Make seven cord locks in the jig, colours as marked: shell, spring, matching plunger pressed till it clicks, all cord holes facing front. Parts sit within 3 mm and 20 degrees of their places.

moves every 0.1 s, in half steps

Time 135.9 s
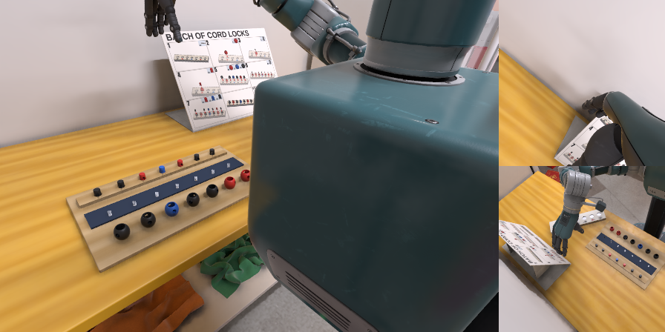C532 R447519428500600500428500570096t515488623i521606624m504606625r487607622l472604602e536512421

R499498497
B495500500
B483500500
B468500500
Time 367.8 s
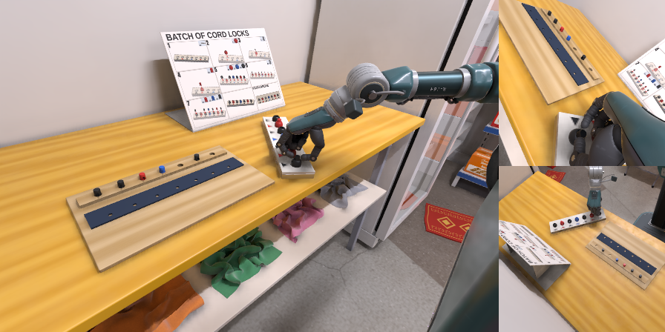C532 R529581394494600496405496532006t518531607i518562608m506543572r490541562l478540556e636526379

Rr500500502l500500502
Rr500500502
R499496497
R498496499r500500502l500500502
Rr500499501
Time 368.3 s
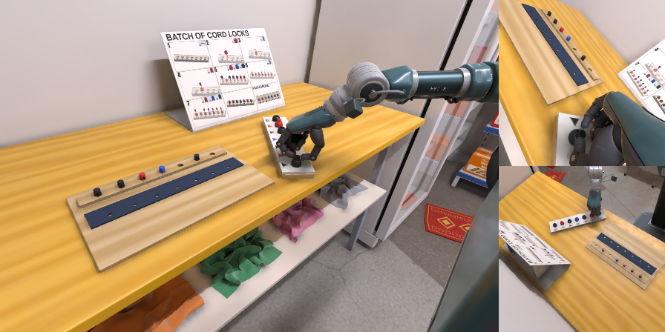C532 R528581394494600496405496532006t518531607i518562608m507543574r490541565l478540558e636526380

Rr500499501
Rl501499501
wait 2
Rt500505500i500495500
hold
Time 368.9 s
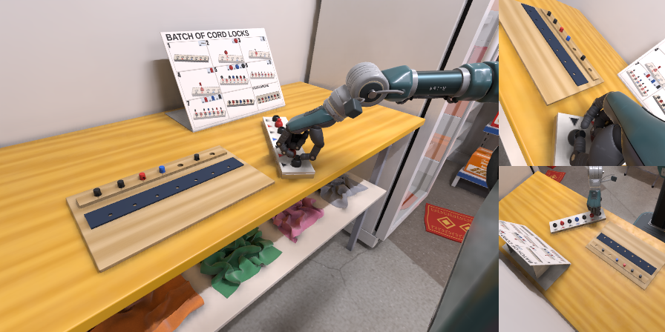C532 R528581394494600496405496532003t518533607i518560608m507543574r490540566l479539560e636526380

Ri500495500
Rt500498499i500499499
Rt500501498i500498498m500500499r500500499l500500499
Rt501504497i501496497m500500497r500500497l500500497
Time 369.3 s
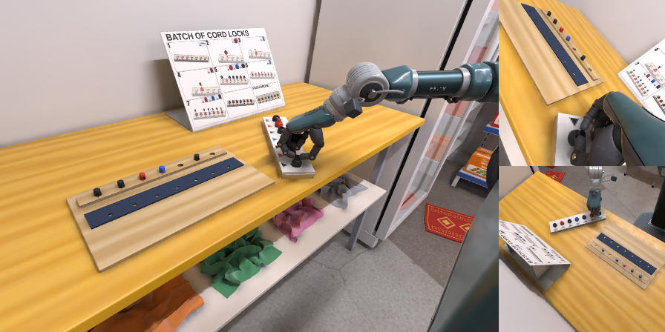C532 R528581394494600496405496532002t517534606i518558607m507543573r490540566l479539559e636526380

Rt501506497i501495497l501500497
Ri501495498m500500497r500500497
Rt500505498i501494498m500500497r500500497l501501497
Rm500500497
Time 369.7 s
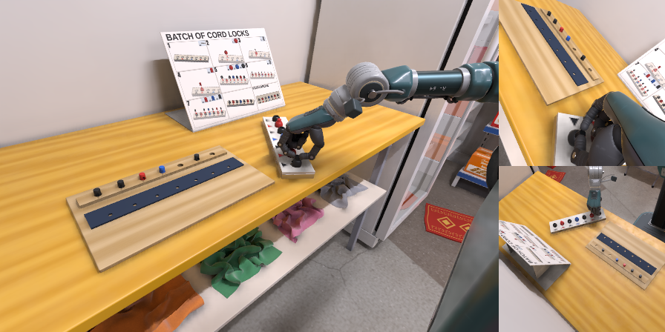C532 R528581394494600496405496532001t518535606i519557607m507543569r490540562l479539556e636526380

Rt500506498m500500497r500500497
Rt500506497m500500497r500500497l500500498
hold
R501498498m500500497r500501497l500500498
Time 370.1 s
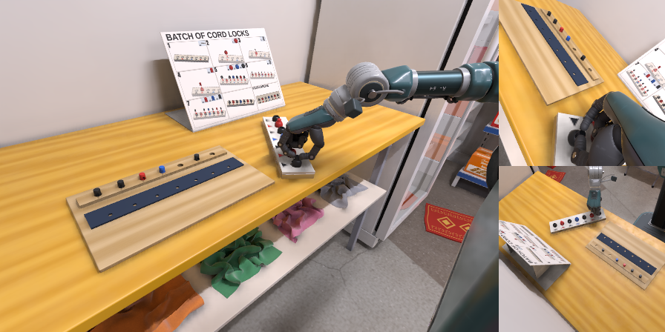C532 R528581394494600496405496532001t518535606i519557608m507543566r491540559l479540553e636526380

R499496497
hold
Rm500501498r499501499l500501499
hold
hold
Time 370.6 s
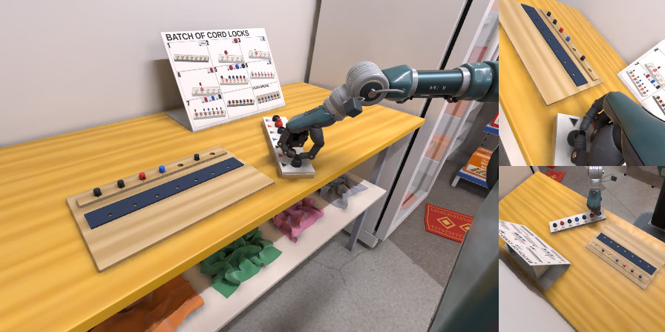C532 R528580394494600496405496532001t518535606i518557608m507544563r490541557l479541552e636526380

R502500496r500502499l500501499
R502504496
R499508497
R499506497
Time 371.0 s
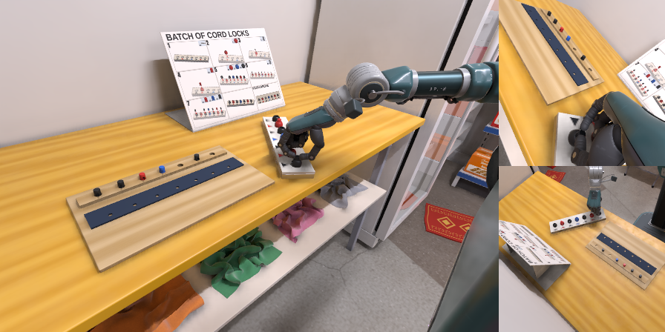C532 R528581394494600496405495532001t518535606i518557608m507544563r490543556l478542551e636526380

hold
hold
hold
hold
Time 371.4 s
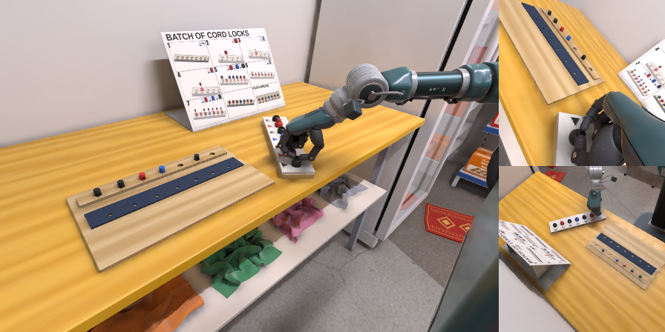C532 R528581394494600496405496532001t517535606i519557607m507544563r490543556l478542551e636526380

hold
hold
hold
hold
R499504497
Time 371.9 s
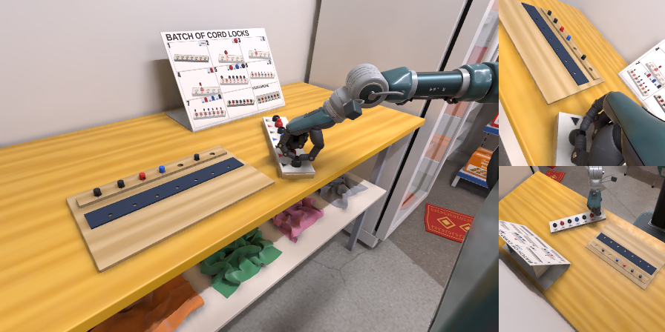C532 R528582394494600496405496532001t517535606i519557607m507544563r490543556l478542551e636526380

R499506497
R501506498
R501506498
hold
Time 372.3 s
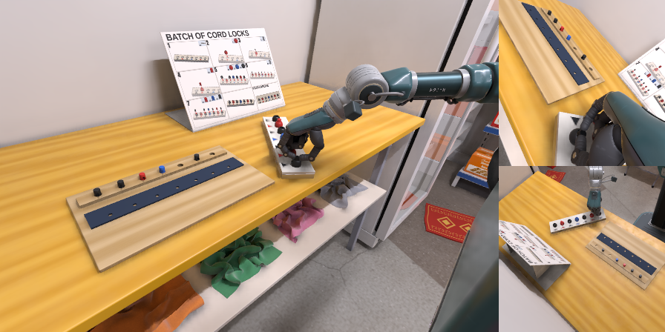C532 R528582394494600496405495532001t517534606i519557606m507544563r490543556l478542551e636526380

hold
R501502498t500503499i500498499
R501498498t500499500i500499500
R499496497i500501500
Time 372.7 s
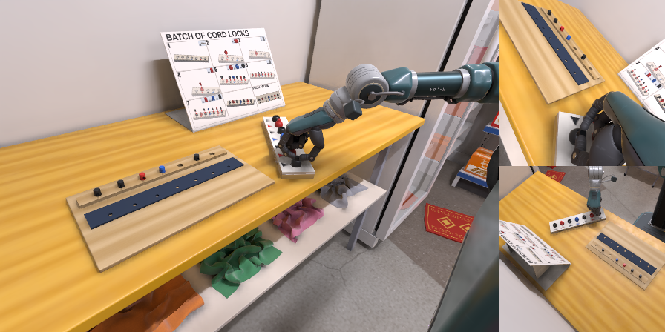C532 R529582394494600496405496532002t517534606i519557607m507544563r490543556l478542551e636526380

R499494497t500498500i500502500
R500482496t500498500i500503500
R494468493t500497500i499503500
R471462487t500496500i499506500m500499504r500499504l500499503
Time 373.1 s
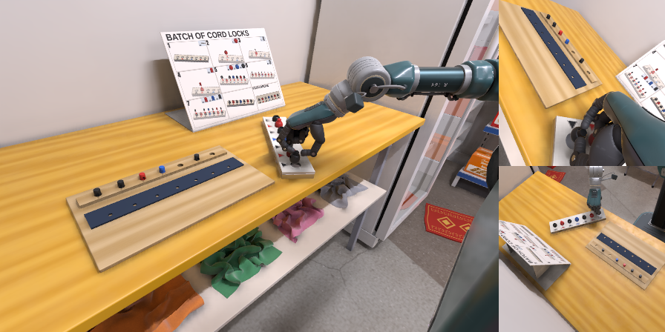C532 R527577393494600496405496532006t517531606i518560607m507544563r490543556l478542551e636526380

R442468483i499507501m500499506
R414478482501502498500i499507501m499501507r500498507l501498506
R400490480501504498500m499500506l500499504e396452553
R394492478501504498500t500500501m500500505r500500503l500500502e390452546
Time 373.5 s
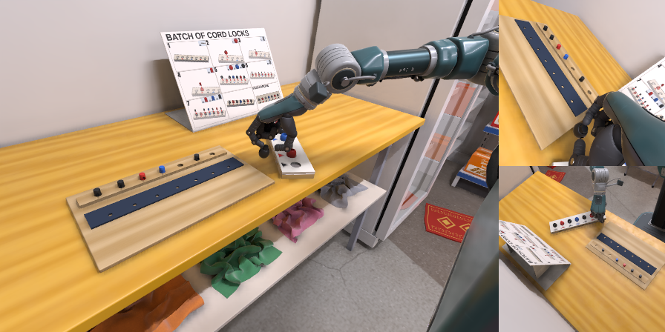C532 R508573389496600496406497534012t517529606i517568608m506544571r490541563l478539557e619517390

R397488477503504499500m500499504r500500502l500500502e384458535
R399492477503504499500i500500501r500500502e388466525
R400496480503504499500i500499501e388474517
R397498477503504499500r500500502l501500502e385480509
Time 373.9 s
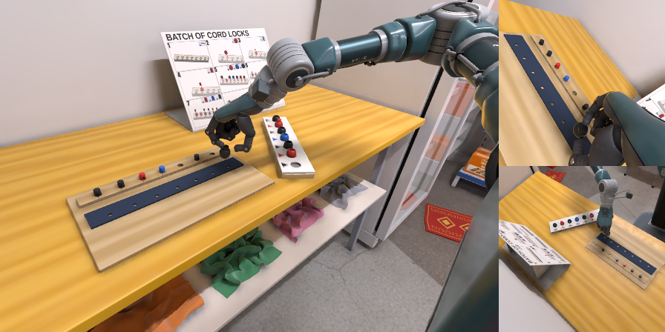C532 R486572385497600498407498536012t517529607i517568608m506543574r490541565l478539558e593509396

R395500471503504499500i500498500r500499501e384484502
R393500475503504499500e385490493
R393498480503506499500i500498500e385496484
R393500480i500498499e390502478
